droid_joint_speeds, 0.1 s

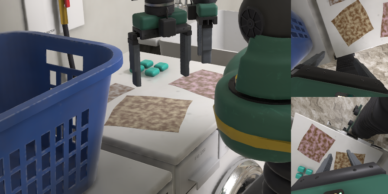R joints 4 28 3 119 -3 34 -41, 438 -208 146, 0 0 -100, -67 74 0, 56. L joints -18 24 10 118 -7 39 6, 400 33 174, 0 1 -100, -43 -90 0, 110. Torso joints 738. Camera -213 828 563, 59 -70 -40, -78 -63 -4

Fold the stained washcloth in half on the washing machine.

[0.14, 0.24, 0.25, -0.20, -0.29, -0.06, -0.82, 0.49, -0.06, 0.36, 0.13, -0.31, -0.22, -0.03, -0.42, 0.00, 0.000]
